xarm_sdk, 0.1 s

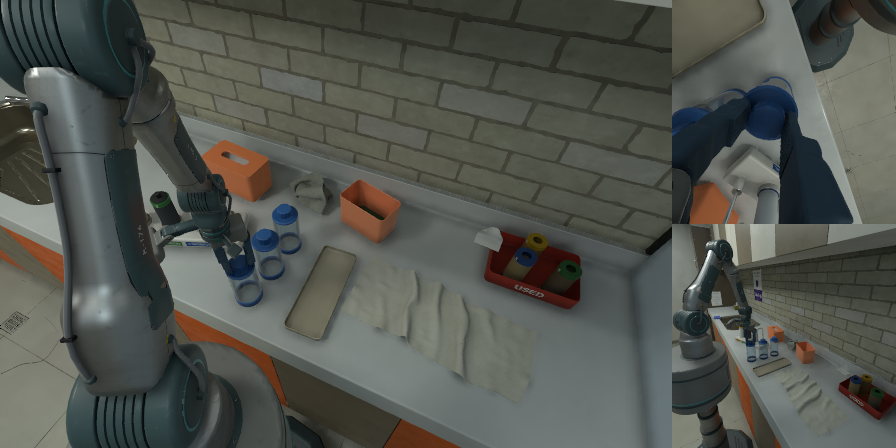R 335 213 161, 0 0 -100, -84 54 0, 40. Base. Camera 49 -263 901, 56 33 -76, 53 -85 1
arm.set_servo_cartesian([335.1, 212.9, 161.4, 179.9, -0.1, -122.8])
arm.set_gripper_position(379)
base.move(0.0, 0.0, 0.0)

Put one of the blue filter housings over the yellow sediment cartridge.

arm.set_servo_cartesian([335.7, 213.4, 166.1, 179.8, -0.2, -122.9])
arm.set_gripper_position(288)
base.move(0.1, -0.1, 0.0)
